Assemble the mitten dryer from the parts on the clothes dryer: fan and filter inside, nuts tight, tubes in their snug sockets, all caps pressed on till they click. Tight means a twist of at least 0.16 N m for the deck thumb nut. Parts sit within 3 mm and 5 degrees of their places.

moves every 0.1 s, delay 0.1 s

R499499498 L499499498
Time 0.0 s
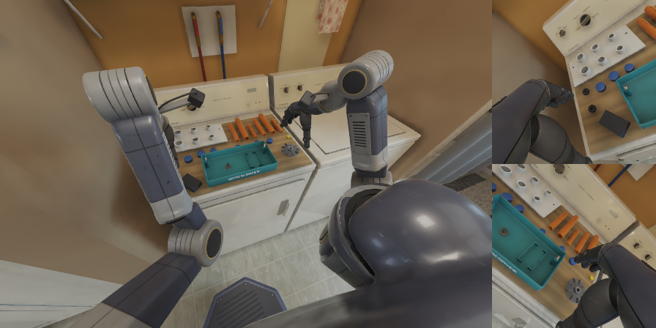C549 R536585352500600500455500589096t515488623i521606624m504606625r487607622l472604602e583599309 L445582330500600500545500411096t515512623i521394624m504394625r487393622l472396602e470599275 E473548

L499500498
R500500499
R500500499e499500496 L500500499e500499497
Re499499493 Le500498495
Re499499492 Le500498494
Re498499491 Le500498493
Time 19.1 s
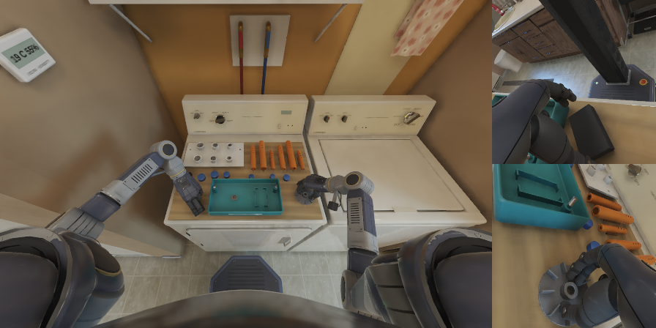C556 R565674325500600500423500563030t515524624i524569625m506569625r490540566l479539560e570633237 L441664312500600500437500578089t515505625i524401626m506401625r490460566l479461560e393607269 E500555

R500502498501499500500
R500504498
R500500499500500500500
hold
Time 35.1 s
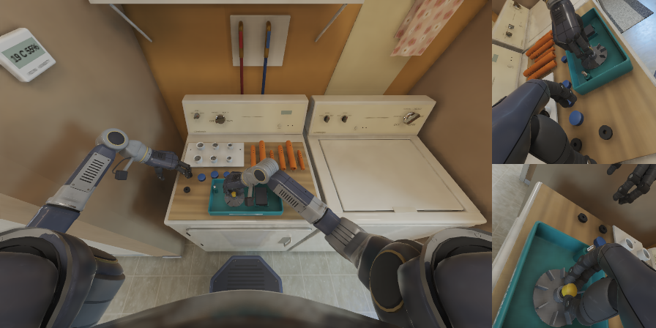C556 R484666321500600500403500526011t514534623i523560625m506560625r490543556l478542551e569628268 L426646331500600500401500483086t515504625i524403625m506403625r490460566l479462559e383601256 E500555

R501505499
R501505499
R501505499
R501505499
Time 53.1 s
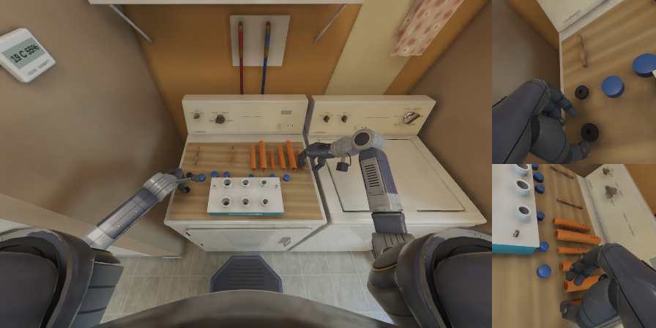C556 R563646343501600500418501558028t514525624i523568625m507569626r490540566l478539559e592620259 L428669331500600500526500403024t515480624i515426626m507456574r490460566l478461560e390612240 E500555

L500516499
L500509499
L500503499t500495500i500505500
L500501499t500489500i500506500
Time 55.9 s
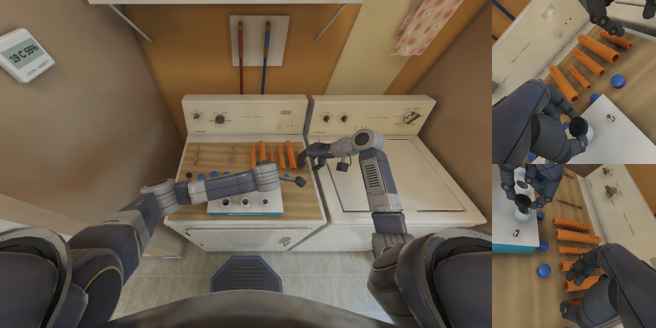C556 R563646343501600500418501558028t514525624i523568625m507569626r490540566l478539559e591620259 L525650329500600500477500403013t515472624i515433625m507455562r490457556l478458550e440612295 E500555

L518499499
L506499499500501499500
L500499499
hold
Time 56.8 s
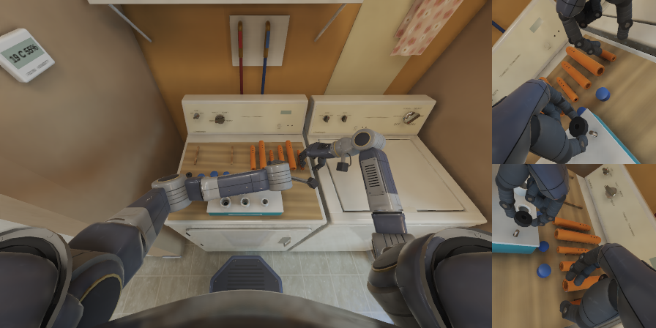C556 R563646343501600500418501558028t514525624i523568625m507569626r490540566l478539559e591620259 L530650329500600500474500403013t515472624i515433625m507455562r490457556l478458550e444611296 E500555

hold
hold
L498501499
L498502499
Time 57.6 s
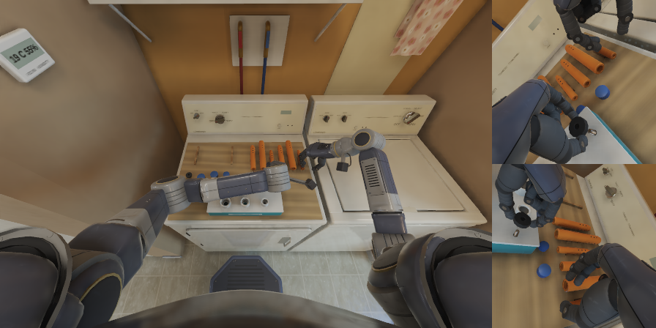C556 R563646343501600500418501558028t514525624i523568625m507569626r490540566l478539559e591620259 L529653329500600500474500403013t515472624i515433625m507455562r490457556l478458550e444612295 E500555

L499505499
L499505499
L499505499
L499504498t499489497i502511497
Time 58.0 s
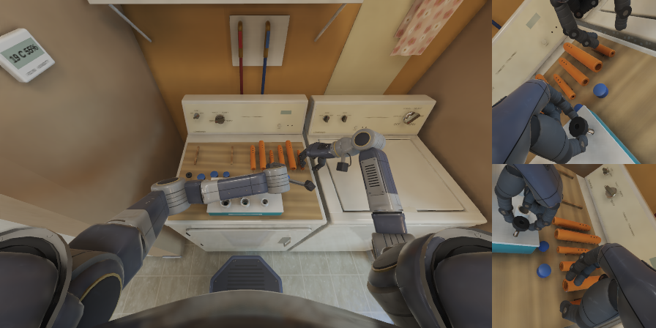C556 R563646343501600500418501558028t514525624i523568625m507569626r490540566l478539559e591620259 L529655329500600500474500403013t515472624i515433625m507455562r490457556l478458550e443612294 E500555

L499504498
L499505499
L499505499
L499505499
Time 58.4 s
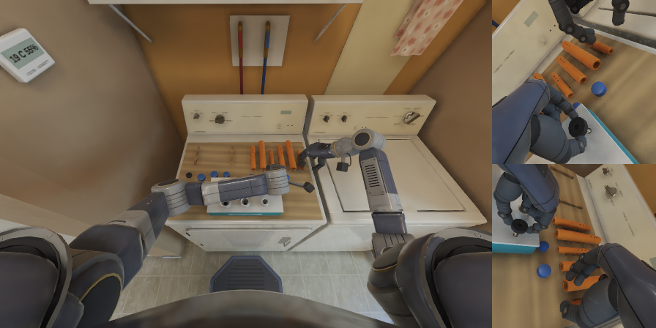C556 R563646343501600500418501558028t514525624i523568625m507569626r490540566l478539559e591620259 L529658329500600500474500403013t513472624i515434625m507455562r490457556l478458550e443613294 E500555

L499505499t502489497
L499505499
L499504499
L498504499
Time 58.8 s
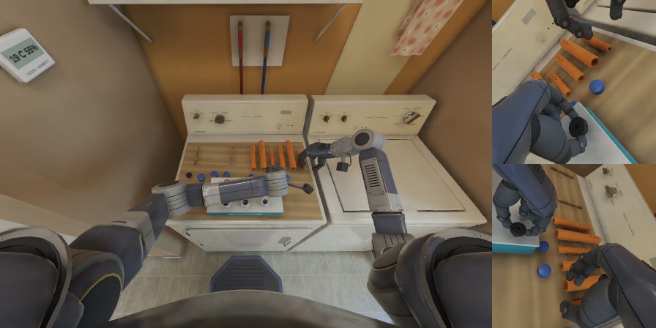C556 R563646343501600500418501558028t514525624i523568625m507569626r490540566l478539559e591620259 L529660329500600500474500403013t514472624i515434625m507455562r490457556l478458550e443614293 E500555

L498504499
L499503499e500497502
hold
hold
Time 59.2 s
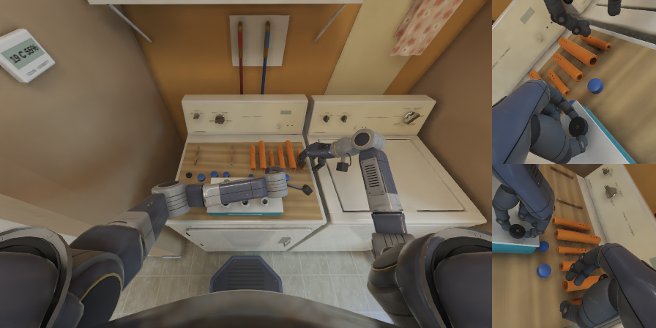C556 R563646343501600500418501558028t514525624i523568625m507569626r490540566l478539559e591620259 L529661329500600500474500403013t514473624i515434625m507455562r490457556l478458550e443614293 E500555

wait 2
Lt501494499i501505499
L498499499t500499500i500500501
L498498499t500502500i500499500
L498496500t500503500i500498500
L493487501t500503500i500497499
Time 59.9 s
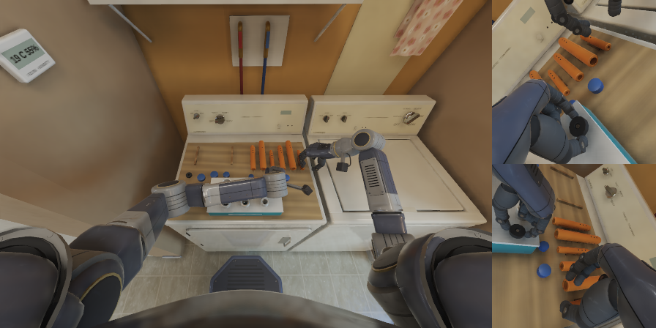C556 R563646343501600500418501558028t514525624i523568625m507569626r490540566l478539559e591620259 L529661329500600500474500403016t515474624i515432626m507455562r490457556l478458550e443614293 E500555

L486479501500499500500t500502500
L471479504500498500500t500502500i500498500m500501504r500501504l500501503
L457483508500497500500t500504500i500497500m500501506e467502494
L447491510500496501500i500497500m500500506r500502507l501502506e460503488
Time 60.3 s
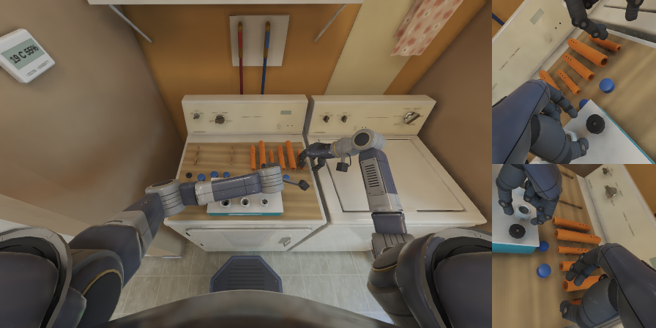C556 R563646343501600500418501558028t514525624i523568625m507569626r490540566l478539559e591620259 L520653331500600500476500403020t514477624i515429625m507456565r490458558l478459552e433614292 E500555

L443497511500496501500m499500506l501501503e458505481
L442500511500496500500m499500505r500500503e458505477
L442500511500496500500m500501504r500500502l500500502e460503475
L442499511500496500500m500500502r500500502e464501474
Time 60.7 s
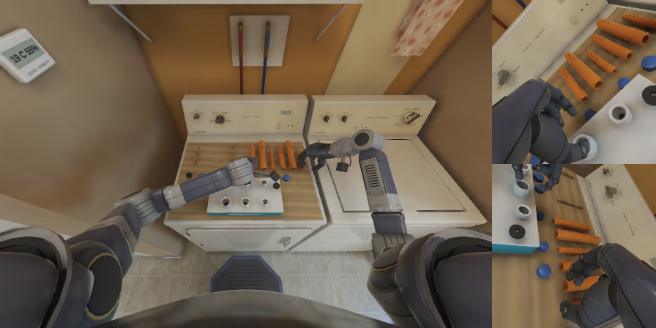C556 R563646343501600500418501558028t514525624i523568625m507569626r490540566l478539559e591620259 L496652336500600500482500402024t514480624i515426625m506456572r490459563l479460556e415616282 E500555

L442499511500496501500e467498473
L442500511500496501500m500500501r500500502l500500502e470496474
L442500511500496500500e472494475
L442500511500495500500e474492476
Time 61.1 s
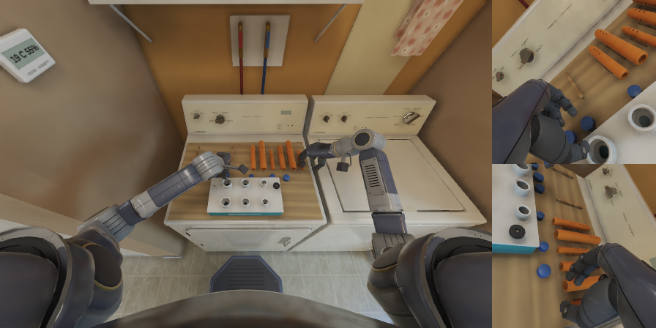C556 R563646343501600500418501558028t514525624i523568625m507569626r490540566l478539559e591620259 L470652342500600501488501401024t514480624i515426625m506457574r490459566l478461559e401615269 E500555

L443500511500495500500
L443505512500496500500
L443512511500496500500
L446522510500496500500e488495482
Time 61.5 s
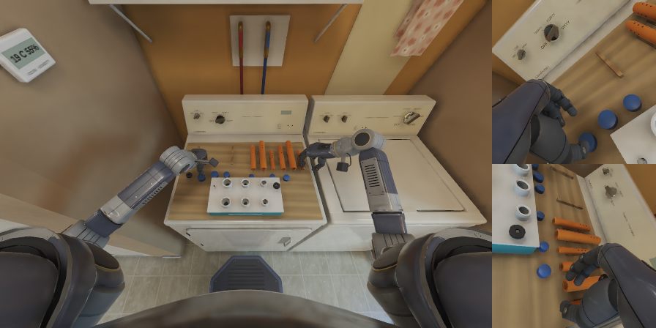C556 R563646343501600500418501558028t514525624i523568625m507569626r490540566l478539559e592620259 L445654347500600500495500400024t514480624i515426625m506457574r490459566l478461559e393612258 E500555

L453529509500496500500
L467524506
L483514503
L493505501
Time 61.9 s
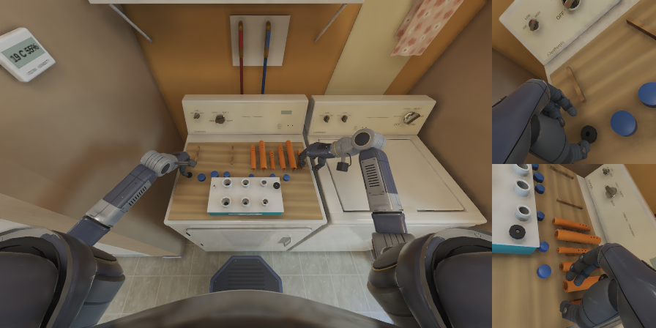C556 R563646343501600500418501558028t514525624i523568625m507569626r490540566l478539559e592620259 L427664351500600500499500400024t514480624i515426625m506457574r490459566l478461559e391611254 E500555

hold
hold
hold
hold
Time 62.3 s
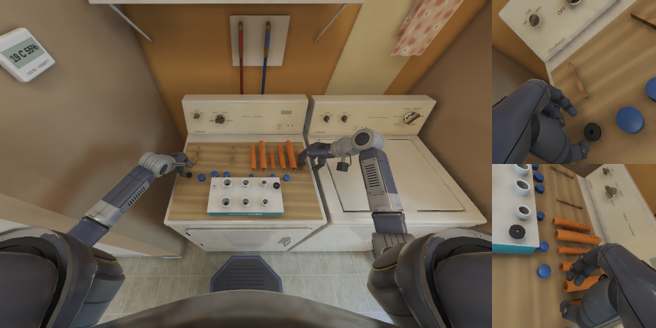C556 R563646343501600500418501558028t514525624i523568625m507569626r490540566l478539559e592620259 L426665351500600500499500400024t514480624i515426625m506457574r490459566l478461559e391611254 E500555

hold
L501500499
L502499498
hold
L500499499500499500500
hold
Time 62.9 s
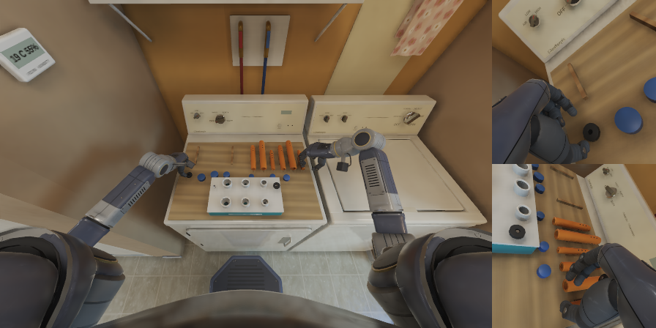C556 R563646343501600500418501558028t514525624i523568625m507569626r490540566l478539559e592620259 L427665351500600500499500400024t514480624i515426625m506457574r490459566l478461559e391612254 E500555

L500500499
L500501499
L500503499
L500508499
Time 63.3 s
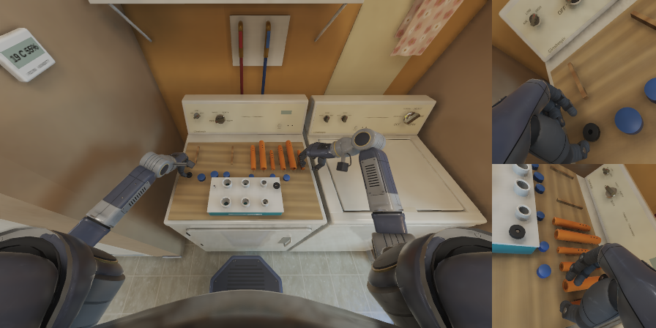C556 R563646343501600500418501558028t514525624i523568625m507569626r490540566l478539559e592620259 L427665351500600500500500400024t514480624i515426625m506457574r490459566l478461559e391612254 E500555

L501515499
L501518499
L500517499
L499513499e502501502
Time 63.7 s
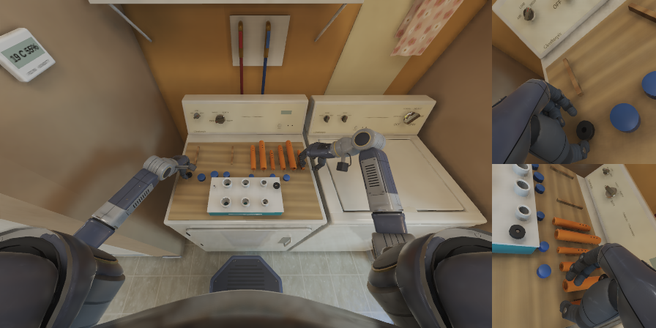C556 R563646343501600500418501558028t514525624i523568625m507569626r490540566l478539559e592620259 L427672351500600500500500400024t514480624i515426625m506457574r490459566l478461559e394614253 E500555

L500506499
L500502499t501492500i500507500
Lt501499500i500501500
L500500499t501495499i500505499m500500499r500500498l501500499
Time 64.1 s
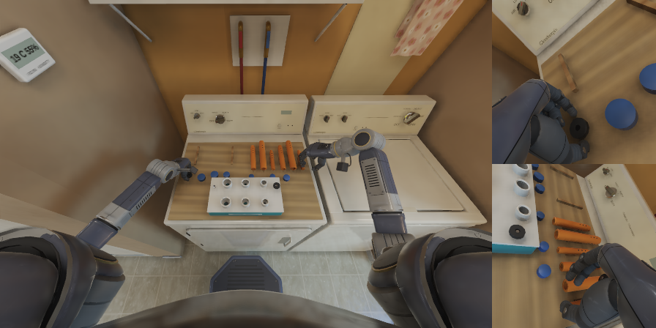C556 R563646343501600500418501558028t514525624i523568625m507569626r490540566l478539559e592620259 L427675351500600500500500400018t515476624i515429625m506457574r490459566l478461559e394614253 E500555

Lt500497500i500504500m500499500r500501500l501500500
Lt500497501i500503501m500500501
Li500502501m500500501
L501496498i500501500
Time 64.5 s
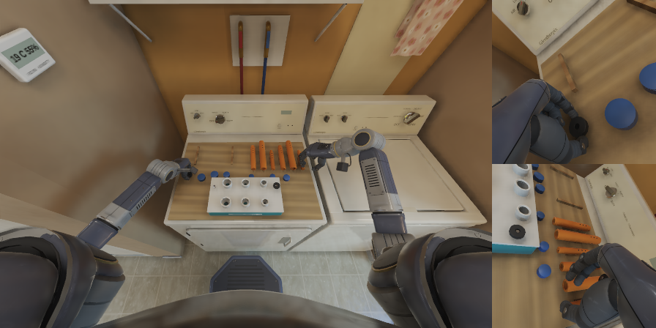C556 R563646343501600500418501558028t514525624i523568625m507569626r490540566l478539559e592620259 L427675351500600500500500400015t515474624i515432626m506456574r490460566l479461559e394614253 E500555

L503491497t500495498i500505498m500500498r500499498l500500499
L511479492t501491497i501509497m500500497r500500497l500500497
L523465484t501491497i501509497m500500497r500500497
L536457477t500490498i501510498m500500497r500500497l501500497e500500501
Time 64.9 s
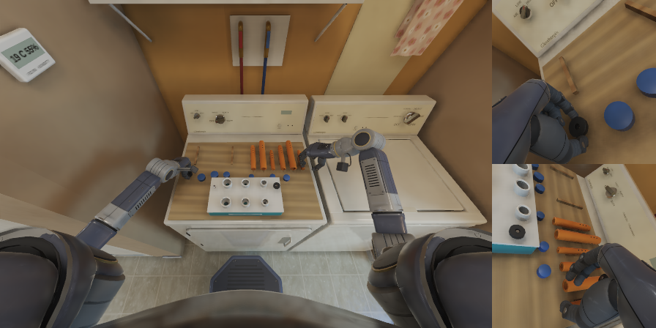C556 R563646343501600500418501558028t514525624i523568625m507569626r490540566l478539559e592620259 L431668349500600500500500400013t515473624i515433625m506456572r490460564l479460557e394615252 E500555

L545455471m500500497r500500497
L549464469m500500497r500500497l500500498
L550478468t501490498m500500497r500500497l500500498
L544490472e515509511
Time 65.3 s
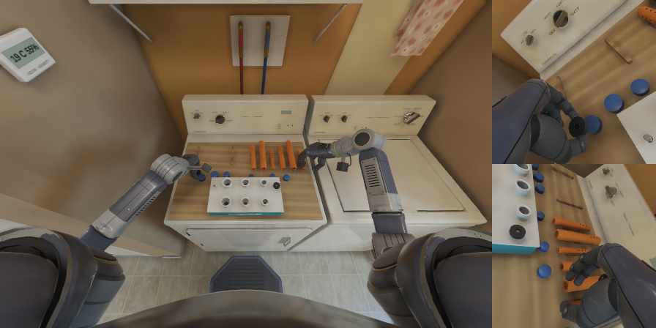C556 R563646343501600500418501558028t514525624i523568625m507569626r490540566l478539559e592620259 L450651337500600501500501400013t515473624i515433625m507456568r491460561l479460555e397618254 E500555

L534497478m500500497r500499497l500499498
L521499486
Lm500500497l500499498
L501500498m500499498r499499499
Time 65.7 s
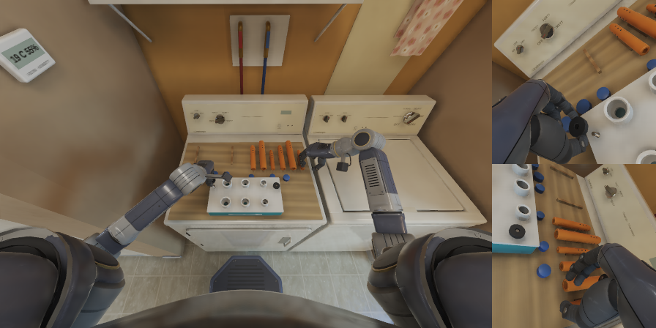C556 R563646343501600500418501558028t514525624i523568625m507569626r490540566l478539559e591620259 L462650329500600500500500400013t515473624i515433625m507456565r491459557l479459552e401620256 E500555

hold
hold
Lm500499499r500498499l500499499
hold
L499502498
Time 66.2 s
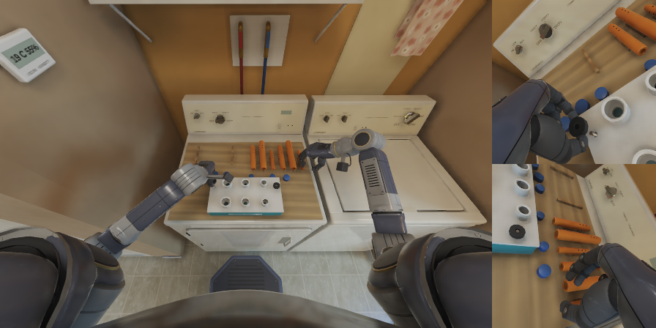C556 R563646343501600500418501558028t514525624i523568625m507569626r490540566l478539559e592620259 L463650329500600500500500400014t515473624i515433625m507455563r490457556l478458551e401620256 E500555

L499504497500501501500
L499505498
L499505499500500500500
L499505499
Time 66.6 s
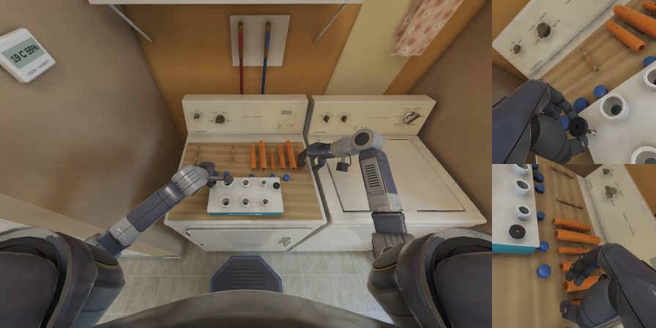C556 R563646343501600500418501558028t514525624i523568625m507569626r490540566l478539559e592620259 L462652329499600500499500400014t515473624i515433625m507455563r490457556l478458550e401620255 E500555

L500505499
L500505499
L500505498
L500505498
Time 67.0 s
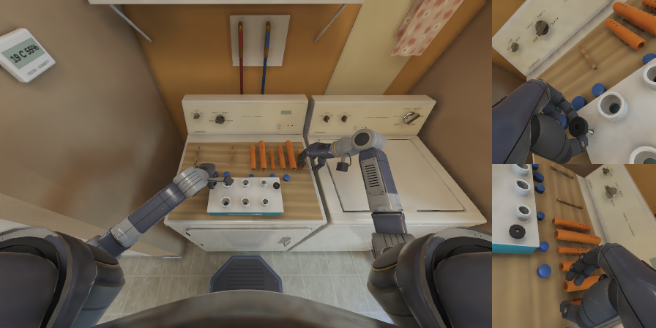C556 R563646343501600500418501558028t514525624i523568625m507569626r490540566l478539559e592620259 L462655329500600500499500400014t515473624i515433625m507455563r490457556l478458550e401621254 E500555

L500505499
L499505499
L499505499
L499504499
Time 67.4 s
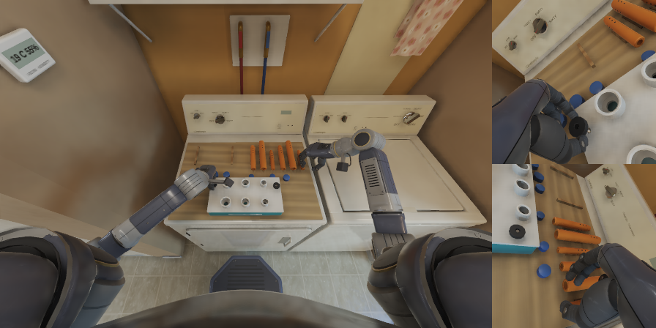C556 R563646343501600500418501558028t514525624i523568625m507569626r490540566l478539559e592620259 L462657329500600500499500400014t515473624i515433625m507455563r490457556l478458550e401621253 E500555

L500504499
L500505499
L500506499
L499505499
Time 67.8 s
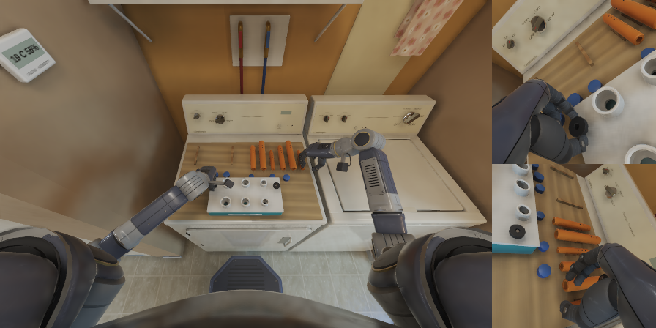C556 R563646343501600500418501558028t514525624i523568625m507569626r490540566l478539559e592620259 L462660329500600500499500400014t515473624i515433625m507455563r490457556l478458550e402621253 E500555

L499504499
L500503498
L500502498
hold
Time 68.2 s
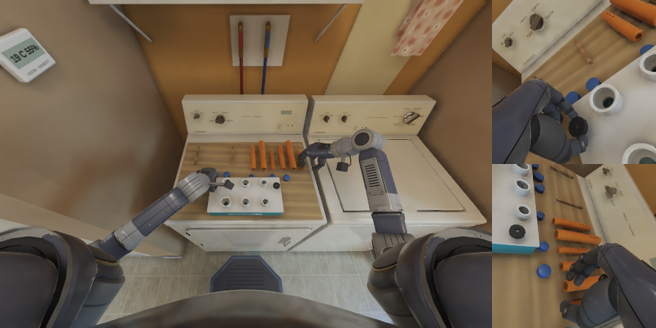C556 R563646343501600500418501558028t514525624i523568625m507569626r490540566l478539559e592620259 L462661329500600500499500400014t515472624i515433625m507455563r490457556l478458550e402621252 E500555

hold
Rt501499501i500502501m500499499 Lt500491497
Rt500491502i499511502m499491494
Rt500478502i496524501m498478477
Rt500469499i494529498m499478462
Rt501473497i494524496m498486462
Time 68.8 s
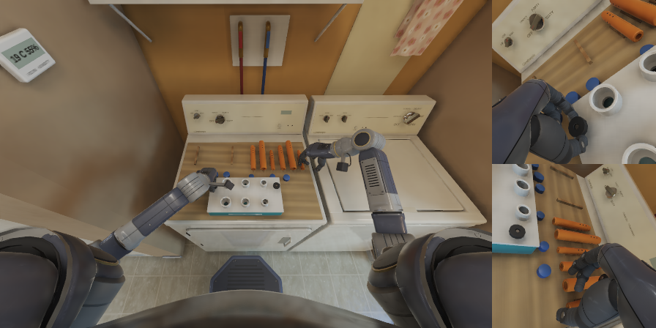C556 R563646343501600500418501558050t514504626i521591627m505547601r490540566l478539559e592620259 L462661329500600500499500400014t515473623i515433625m507455563r490457556l478458550e402621252 E500555

Ri495515497m500497477
Ri497506498m501500488
Rm501500495
Rt500499500i499500500
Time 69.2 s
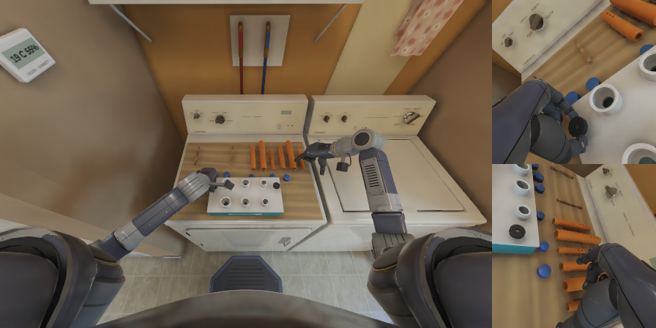C556 R563646343501600500418501558071t515489623i516606623m505544575r490540566l478539559e592620259 L462661329500600500499500400014t515473623i515433625m507455563r490457556l478458550e402621252 E500555

hold
hold
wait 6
R492499495500498500500t500508502i500487502
R482499491500495501500t500513502i500482502
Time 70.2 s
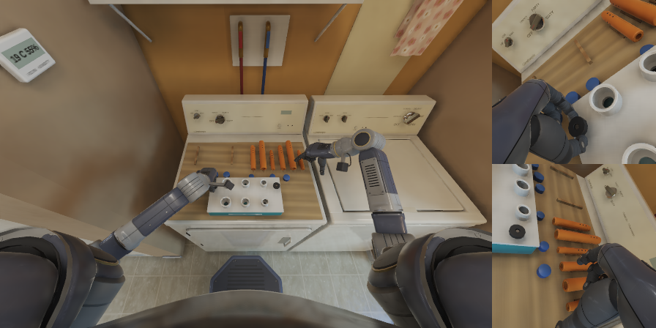C556 R563646343501600500418501557071t515488623i515605624m506543575r490540566l478539559e591620259 L462661329500600500499500400014t515473623i515433625m507455563r490457556l478458550e401621252 E500555

R468500485500492501500t500513501i500485501
R456500479500489500500t500509500i500489500
R449504475500487500500i500489500
R449509475500487500500i500489500e487508497
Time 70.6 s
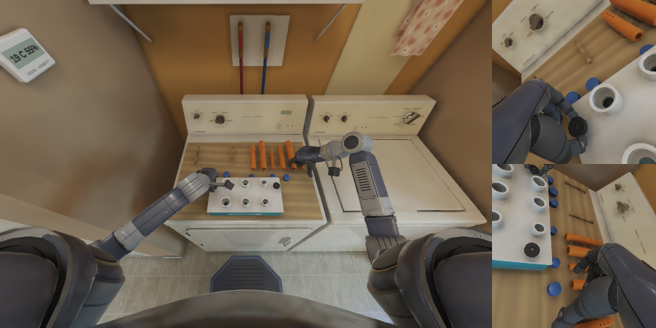C556 R547646336500600500411500545045t515504627i515584626m506543575r490540566l478539559e586624258 L462661329500600500500500400014t515473623i515433625m507455563r490457556l478458550e401621252 E500555

R457515480501489500500t500502498i500490500e489507496
R469518485501491501500t500508499i500494500e489507495
R483512491500495501500t500510500e492505497 L500500499
R494504496t500512500
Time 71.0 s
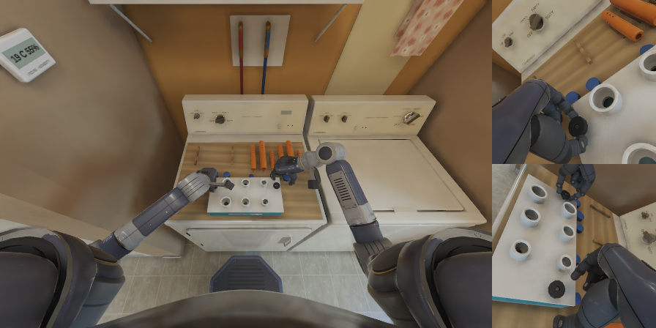C556 R531653329500600500405500531034t515509624i515573626m506543575r490540566l478539559e582627256 L462661329500600500499500400014t515472623i515433625m507455563r490457556l478458550e402621252 E500555

Rt500501500i500498499
R500500499t500507499i501491498m500500498r500500498l501500499
Rt499504500i499500500m501500500r499500500l501500501
hold
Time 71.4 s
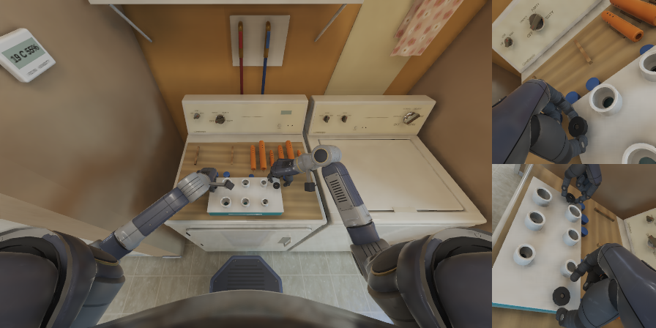C556 R530653328500600500405500531023t515517624i516568624m506543573r490540565l479539559e581627256 L462661329500600500499500400014t515473623i515433625m507455563r490457556l478458550e402621252 E500555

Rt500504500i500499500m500500501l500500501
Rt500501500i500502500
Ri500502500r501500500
hold
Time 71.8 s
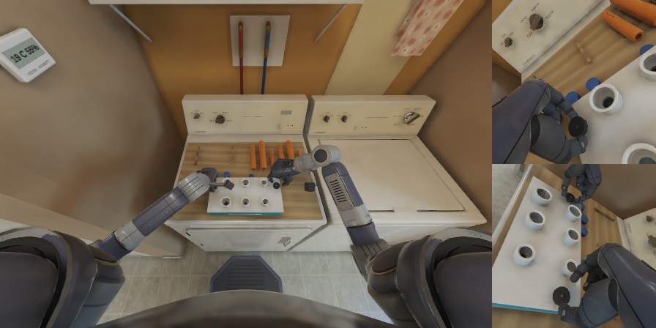C556 R530653328500600500405500531022t515521624i515572625m506543574r490540566l479539560e581627256 L462661329500600500499500400014t515473623i515433625m507455563r490457556l478458550e402621252 E500555

hold
hold
Re512493503
Re523486506
Re527482507
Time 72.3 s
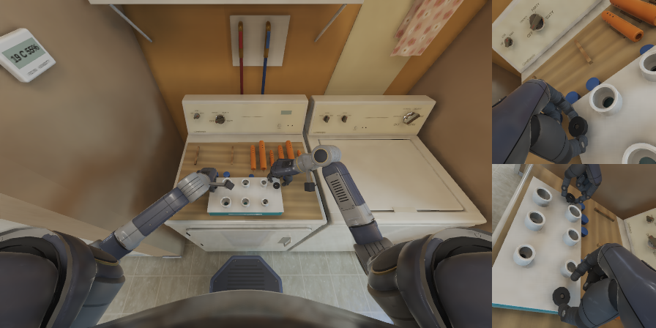C556 R530653329500600500405500531022t515521624i515573625m506543574r490541566l479539560e586624257 L462661329500600500499500400014t515473623i515433625m507455563r490457556l478458550e402621252 E500555

Re527480508
Re526478509
Re525477509
Re519480508
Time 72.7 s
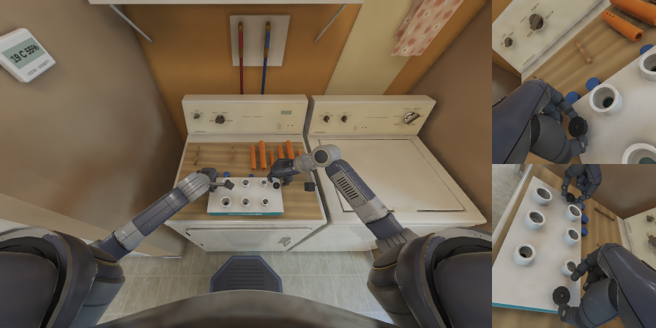C556 R530653328500600500405500531022t515521624i515573625m506543574r490541566l479539560e598614260 L462661329500600500500500400014t515473623i515433625m507455563r490457556l478458550e402621252 E500555

hold
hold
hold
R500501499
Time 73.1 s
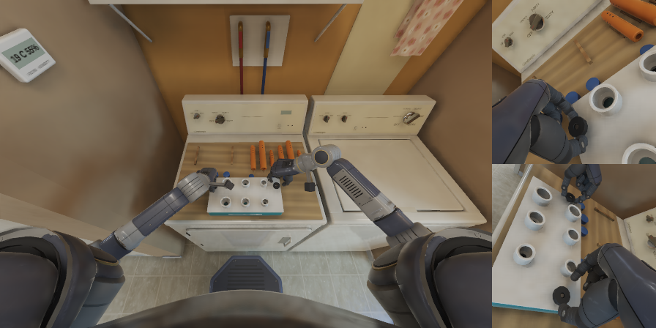C556 R530653328500600500405500531022t515521624i515573625m506543574r490541566l479539560e600612261 L462661329500600500500500400014t515473623i515433625m507455563r490457556l478458550e402621252 E500555

R500504500
R500511500
R500515499
R500514499
